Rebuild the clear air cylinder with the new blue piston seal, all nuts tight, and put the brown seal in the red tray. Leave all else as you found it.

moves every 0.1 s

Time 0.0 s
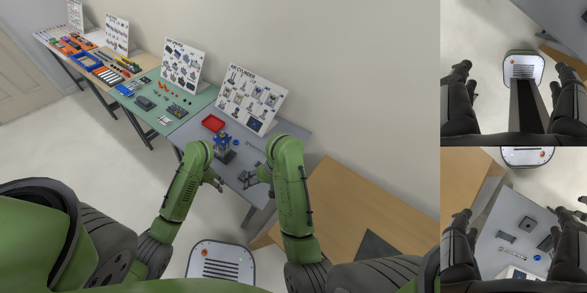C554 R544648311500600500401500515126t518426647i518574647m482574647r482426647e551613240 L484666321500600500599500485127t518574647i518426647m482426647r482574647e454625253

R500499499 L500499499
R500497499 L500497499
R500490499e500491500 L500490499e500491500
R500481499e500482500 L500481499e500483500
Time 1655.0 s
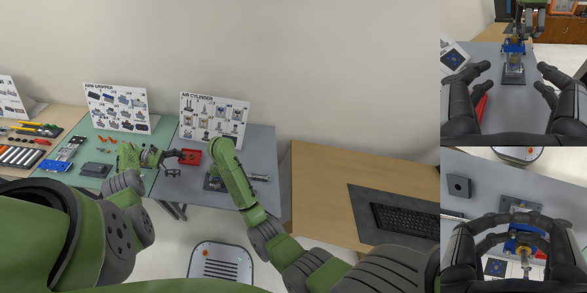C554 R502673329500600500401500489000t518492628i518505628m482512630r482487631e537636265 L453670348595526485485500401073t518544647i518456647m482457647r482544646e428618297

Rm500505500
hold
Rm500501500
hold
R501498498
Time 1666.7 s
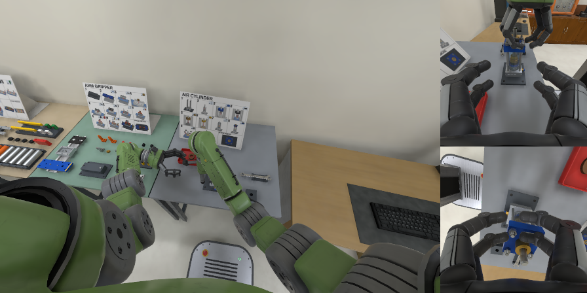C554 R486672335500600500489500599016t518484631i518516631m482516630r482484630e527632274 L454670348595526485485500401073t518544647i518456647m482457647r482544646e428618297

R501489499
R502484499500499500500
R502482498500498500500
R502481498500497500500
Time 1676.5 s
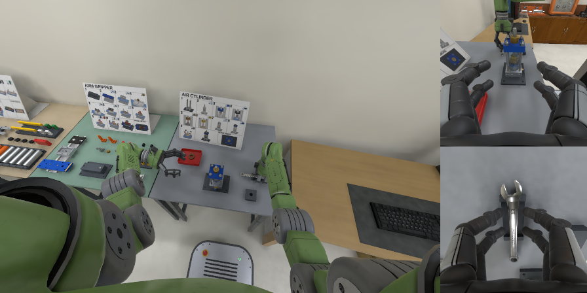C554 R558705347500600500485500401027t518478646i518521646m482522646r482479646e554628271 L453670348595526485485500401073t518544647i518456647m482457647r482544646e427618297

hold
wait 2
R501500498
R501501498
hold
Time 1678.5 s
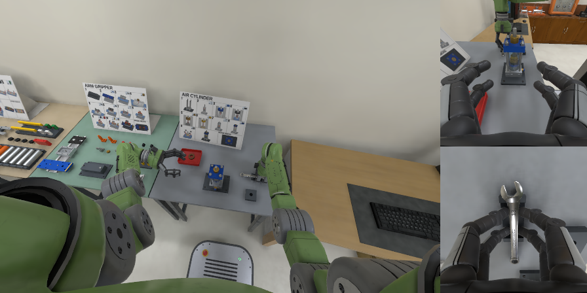C554 R558705347500600500485500401010t519487647i518514647m482513646r482488647e554628271 L453670348595526485485500401073t518544647i518456647m482457647r482544646e427618297

Rt500535476i500452463m500454463r500547462
Rt500528480i500462469m500461469r500538468
Ri500462470m500462470r500537470
Rt500498503i500503504m500503504r500492504
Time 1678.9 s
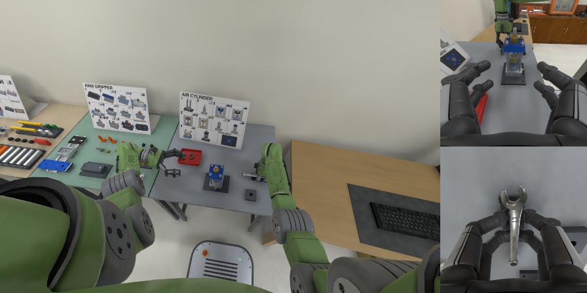C554 R558705347500600500485500401000t519495643i518504642m482505642r482497642e554628271 L453670348595526485485500401073t518544647i518456647m482457647r482544646e427618297

hold
Ri500502504m500502504
Rt500503501i500498501m500503501
Rt500509496i500487494m500487494r500513495
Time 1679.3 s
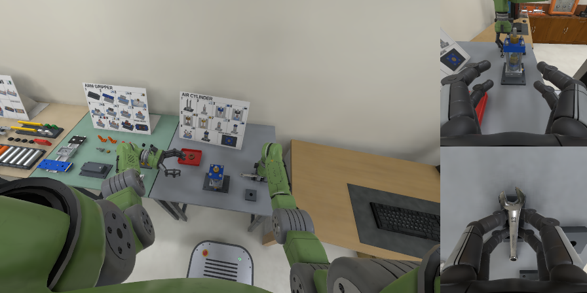C554 R558705347500600500485500401000t519492646i518507647m482508647r482489646e554628271 L453670348595526485485500401073t518544647i518456647m482457647r482544646e427618297

Rt500507496i500489494m500488494r500513495
Rt500502498i500495497m500495498r500506498
Rt500497500i500503500m500504501r500498501
Rt500496501i500506501m500506502r500496502
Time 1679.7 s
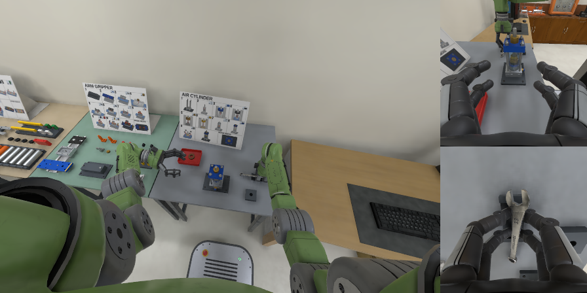C554 R558705347500600500485500401000t519493646i518506646m482506645r482493645e554628271 L453670348595526485485500401073t518544647i518456647m482457647r482544646e427618297

Ri500505501m500505501
hold
Rr500499500
hold
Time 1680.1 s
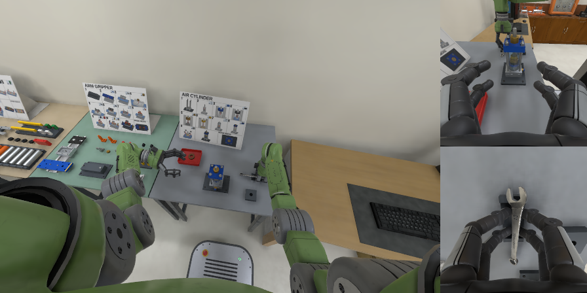C554 R558705347500600500485500401005t519490647i518511647m482511647r482489647e554628271 L453670348595526485485500401073t518544647i518456647m482457647r482544646e427618297

hold
hold
hold
hold
Rt500497500i500503500m500502500r500498500
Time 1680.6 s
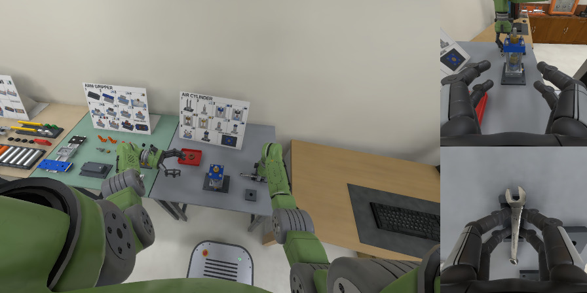C554 R558705347500600500485500401005t519490647i518511647m482511647r482489647e554628271 L453670348595526485485500401073t518544647i518456647m482457647r482544646e427618297

hold
Rr500498500
hold
hold
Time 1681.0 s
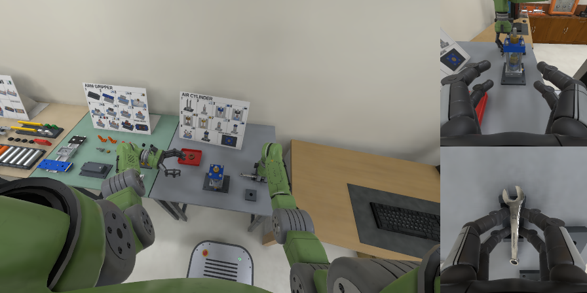C554 R558705347500600500485500401011t519487647i518514647m482514647r482487647e554628271 L453670348595526485485500401073t518544647i518456647m482457647r482544646e427618297

hold
Rt500497500i500502500m500502500r500497500
hold
Ri500502500m500502500
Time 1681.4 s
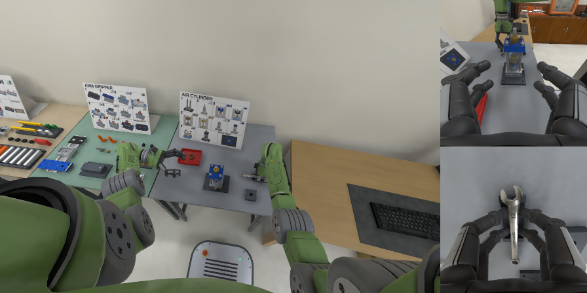C554 R558705347500600500485500401015t519484647i518515647m482515647r482485647e554628271 L453670348595526485485500401073t518544647i518456647m482457647r482544646e427618297

hold
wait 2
Rt500498500i500503500m500503500r500498500
hold
Ri500502500r500498500
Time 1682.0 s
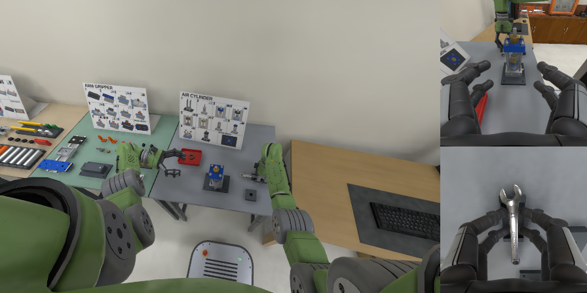C554 R558705347500600500485500401020t519482647i518518647m482518647r482482647e554628271 L453670348595526485485500401073t518544647i518456647m482457647r482544646e427618297

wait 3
Rt500496500i500504500m500503500r500496500
hold
Rm500503500
hold
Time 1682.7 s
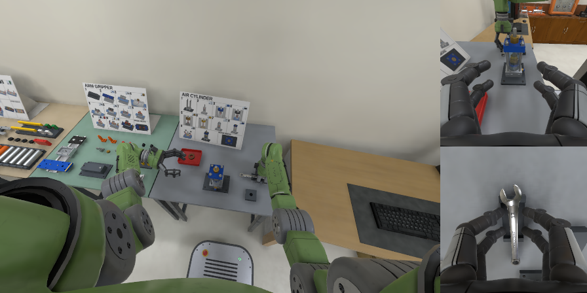C554 R558705347500600500485500401028t519478647i518522647m482522647r482478647e554628271 L453670348595526485485500401073t518544647i518456647m482457647r482544646e427618297

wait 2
R500499499
R499498499
R499497498500499499500
R499498498
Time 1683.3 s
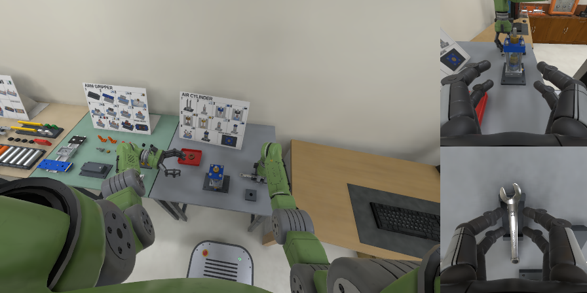C554 R557705347501600500486500401028t519478647i518522647m482522647r482478647e553628271 L453670348595526485485500401073t518544647i518456647m482457647r482544646e427618297

hold
R500499499
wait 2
Rt500504500i500497500m500497500r500504500
Rt500506500i500494500m500494500r500506500
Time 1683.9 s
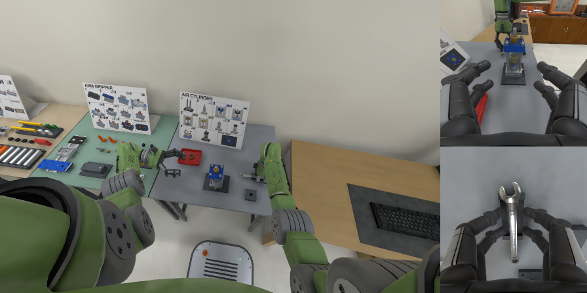C554 R557705347501600500486500401027t519479647i518522647m482522647r482478647e553628271 L453670348595526485485500401073t518544647i518456647m482457647r482544646e427618297

hold
Rt500506500i500494500m500494500r500506500
Rt500506500i500494500m500494500r500506500
Rt500506500i500494500m500494500r500506500
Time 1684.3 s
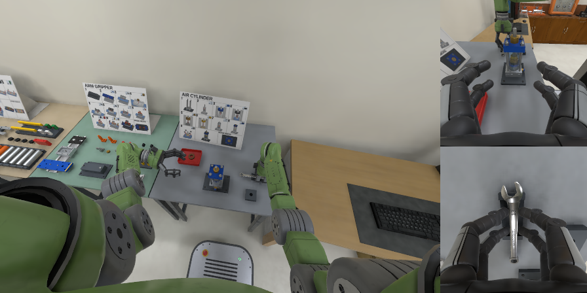C554 R557705347501600500486500401013t519486647i518515647m482515647r482485647e553628271 L453670348595526485485500401073t518544647i518456647m482457647r482544646e427618297

Rt500501500i500499500m500494500r500506500
Rt500504498i500494498m500494498r500506498
Rt500510496i500486494m500487494r500513494
R501500499t500515493i500479490m500480490r500520490
Rt500515493i500478490m500480490r500520490
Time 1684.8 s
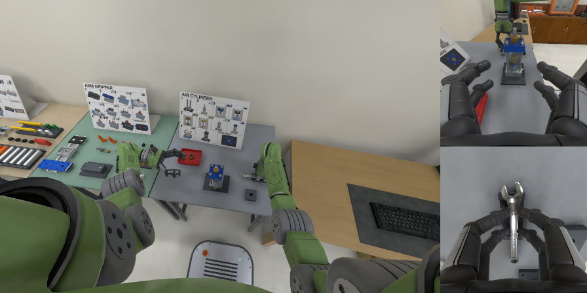C554 R557705347501600500486500401010t519488647i518514647m482512647r482488647e553628271 L453670348595526485485500401073t518544647i518456647m482457647r482544646e427618297

Ri500479490
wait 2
Rt500522488i500467481m500468481r500531481
Rt500533478i500454466m500456466r500544466
Rt500534477i500453463m500454463r500546463
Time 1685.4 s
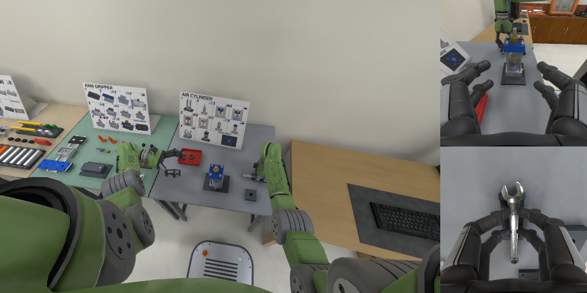C554 R557705347501600500486500401008t519489646i518513646m482512646r482489646e553628271 L453670348595526485485500401073t518544647i518456647m482457647r482544646e427618297

Ri500452463m500454463
Rr500545465
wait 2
R501497499
R501494499
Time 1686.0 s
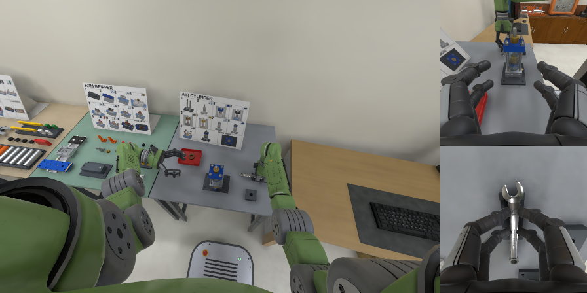C554 R557704347501600500486500401008t519490646i518513646m482512646r482489646e553628271 L453670348595526485485500401073t518544647i518456647m482457647r482544646e427618297

R500489499
R498485498
R497481497500499500500
R496480495
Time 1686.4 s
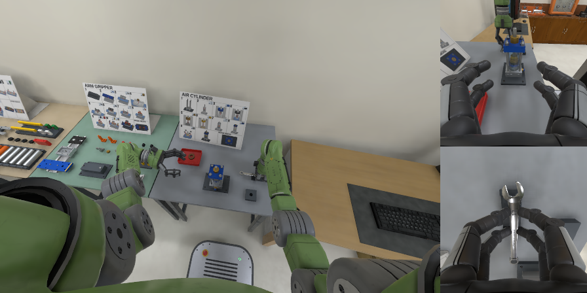C554 R556699346501600500487500401008t519490646i518513646m482512646r482489646e553627269 L453670348595526485485500401073t518544647i518456647m482457647r482544646e427618297

R494478495
R493478494
R493479494500499501500
R493479494
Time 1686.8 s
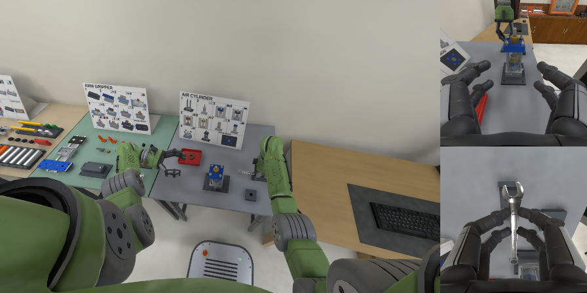C554 R553689344501600501488501401008t519490646i518513646m482512646r482489646e552626267 L453670348595526485485500401073t518544647i518456647m482457647r482544646e427618297

R493479493
R493478493
R493479493499499501500
R493479494
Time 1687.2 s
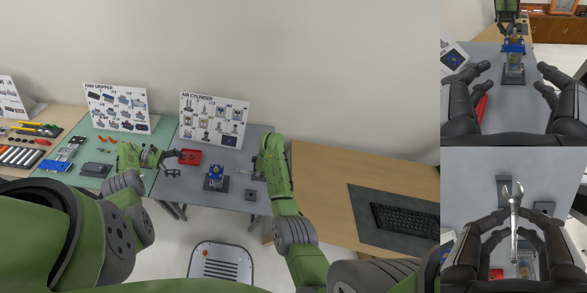C554 R550681342500600500489500401008t519490646i518513646m482512646r482489646e551624265 L453670348595526485485500401073t518544647i518456647m482457647r482544646e427618297

R493479494500499500500
R492479494500499500500
R491481493
R489482493499499501500
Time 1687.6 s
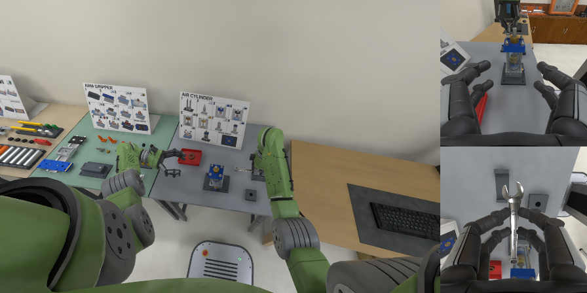C554 R547673340500600501490501401008t519490646i518513646m482512646r482489646e550621263 L453670348595526485485500401073t518544647i518456647m482457647r482544646e427618297

R487484492499498500500
R485485491500498500500
R484486490500498500500
R483487491500498500500
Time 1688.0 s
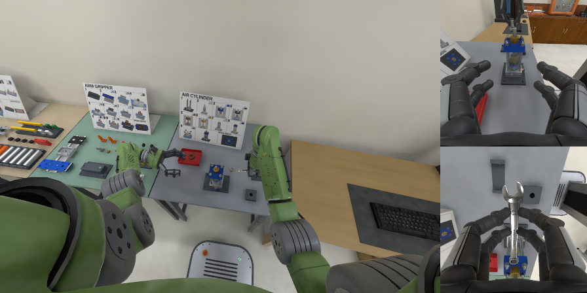C554 R540667337500600501492501400008t519490646i518513646m482512646r482489646e549619261 L453670348595526485485500401073t518544647i518456647m482457647r482544646e427618297

R483489491499498501500
R482491491499498501500
R483495493500498500500
R482499493500498500500
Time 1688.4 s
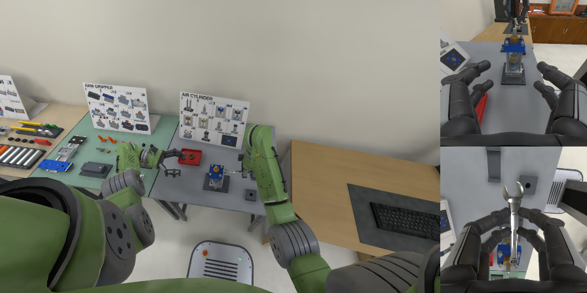C554 R532664334500600500496500400008t519490646i518513646m482512646r482489646e547618260 L453670348595526485485500401073t518544647i518456647m482457647r482544646e427618297

R486503494500498500500
R490505495
R494505497500499501500
R497504498
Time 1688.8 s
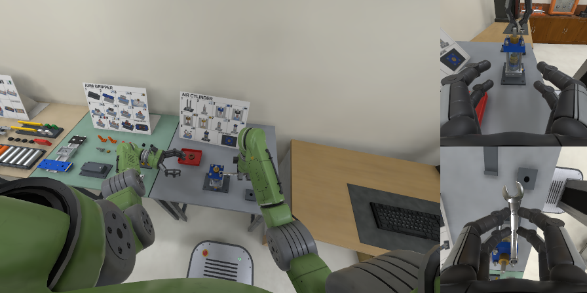C554 R528666333500600500497500400008t519490646i518513646m482512646r482489646e546619259 L453670348595526485485500401073t518544647i518456647m482457647r482544646e428618297

Rt499532479i500452462m500454462
hold
hold
R501501499
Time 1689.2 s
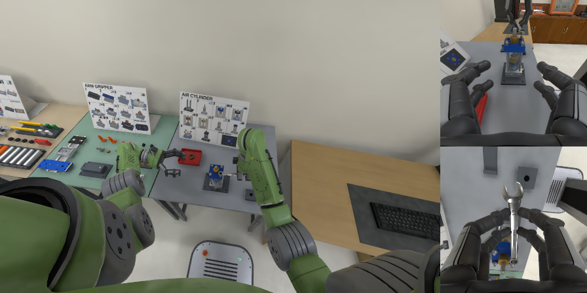C554 R527666333500600500497500400008t518489646i518513646m482511646r482489646e546619259 L453670348595526485485500401073t518544647i518456647m482457647r482544646e427618297

R501502499
R501503498
R500503498
R500504498
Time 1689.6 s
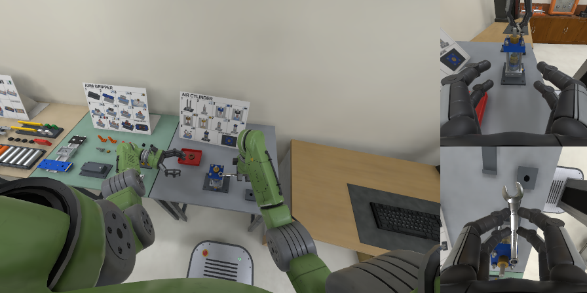C554 R527668332500600500497500400008t518489646i518513646m482511646r482489646e546620259 L453670348595526485485500401073t518544647i518456647m482457647r482544646e428618297

R501503499
R501503499
hold
hold
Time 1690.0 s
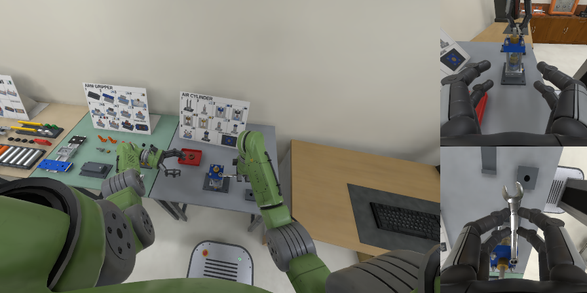C554 R527669332500600500497500400008t518489646i518513646m482511646r482489646e546621259 L453670348595526485485500401073t518544647i518456647m482457647r482544646e428618297

hold
R501500499
hold
R500501499
hold
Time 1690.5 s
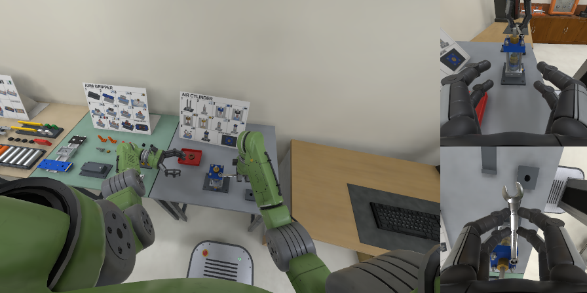C554 R527670333500600500497500400008t518489646i518513646m482511646r482489646e546621259 L453670348595526485485500401073t518544647i518456647m482457647r482544646e428618297

R501501499
hold
R501501499
hold
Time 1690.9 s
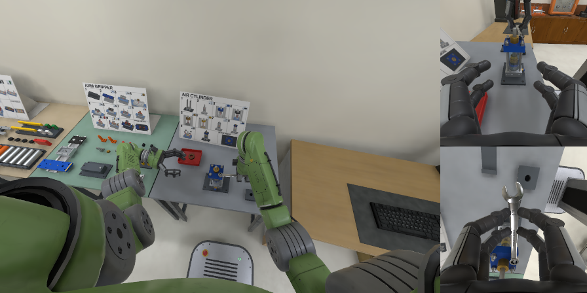C554 R527670333500600500497500400008t518489646i518513646m482512646r482489646e546621259 L453670348595526485485500401073t518544647i518456647m482457647r482544646e428618297

R501501498
R501501498
R501502499
hold
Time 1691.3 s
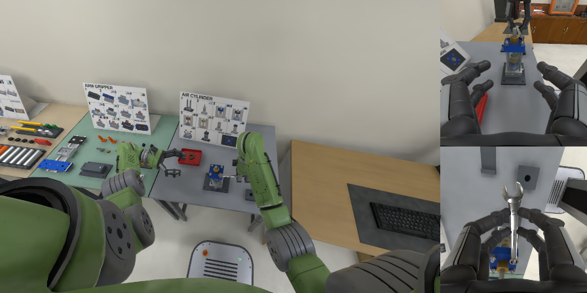C554 R527671333500600500497500400008t518489646i518513646m482512646r482489646e546621259 L453670348595526485485500401073t518544647i518456647m482457647r482544646e428618297

hold
hold
R501499497500502500500
R501499495500504500500
R501499494500505500500
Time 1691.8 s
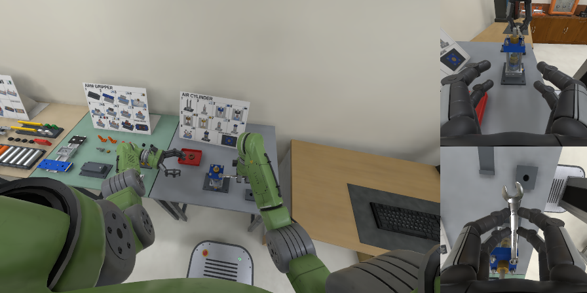C554 R527671332500600500495500400008t518489646i518513646m482511646r482489646e546622258 L453670348595526485485500401073t518544647i518456647m482457647r482544646e428618297

R500499494500505500500
R500499495500505500500
R500500495500505500500
R500500494500505500500
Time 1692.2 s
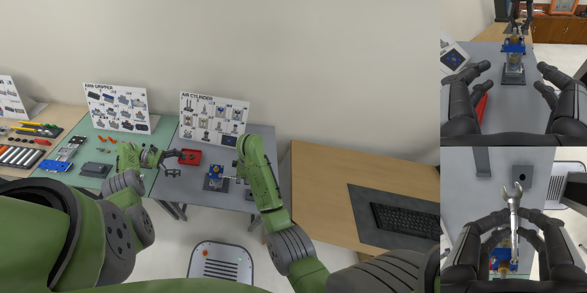C554 R527671330500600500487500401008t518489646i518512646m482511646r482489646e546622257 L453670348595526485485500401073t518544647i518456647m482457647r482544646e427618297

R500500493500505500500
R500500493500505500500
R500500493500505500500
R500500492500505501500
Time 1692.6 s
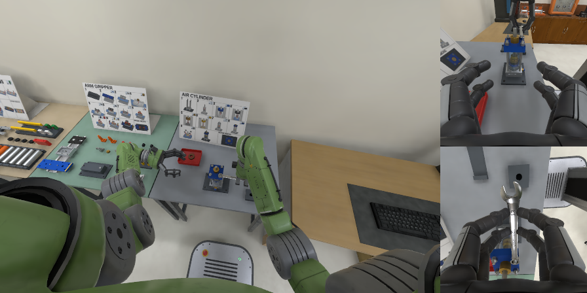C554 R527671328500600500481500402008t518488646i518512646m482511646r482489646e547623255 L453670348595526485485500401073t518544647i518456647m482457647r482544646e427618297

R500500492500505501500
R500500494
R500500496499502500500
hold
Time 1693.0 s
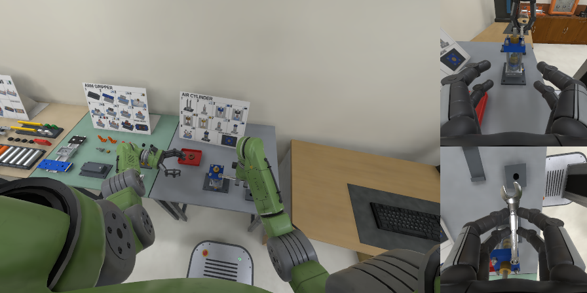C554 R526671327500600500477500403008t518488646i518512646m482511646r482489646e547623254 L453670348595526485485500401073t518544647i518456647m482457647r482544646e427618297

hold
R500500495500502500500
R499500493500504500500
R499500492500505501500
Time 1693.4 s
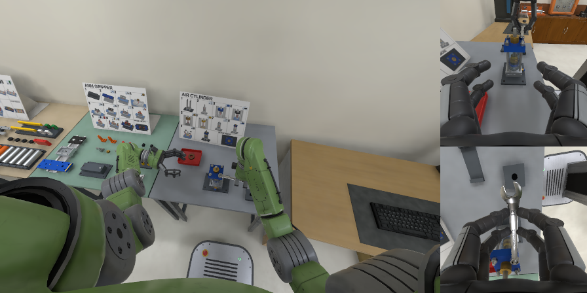C554 R526671326500600500474500404008t518488646i518512646m482511646r482489646e547623253 L453670348595526485485500401073t518544647i518456647m482457647r482544646e427618297

R499500492500505501500
R499500493500505500500
R499500492499506500500t501534478i499454463m499454463
R499500492499506500500
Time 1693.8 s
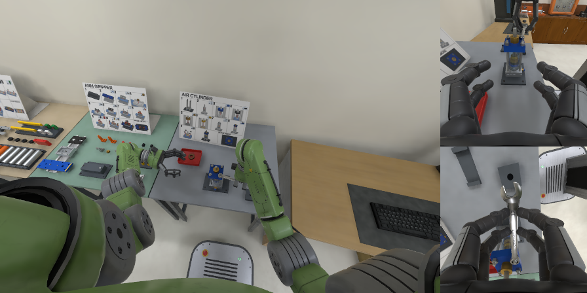C554 R526671325500600500467500406008t518488646i518512646m482511646r482489646e547624252 L453670348595526485485500401073t518544647i518456647m482457647r482544646e427618297

R499500493500505501500
R499500493500505501500
R499500492500505500500
hold
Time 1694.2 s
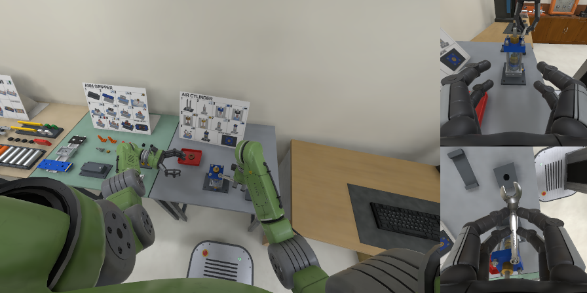C554 R525671323500600501461501408008t519488646i518512646m482511646r482489646e547624250 L453670348595526485485500401073t518544647i518456647m482457647r482544646e427618297

hold
R500500496499501501500
hold
hold
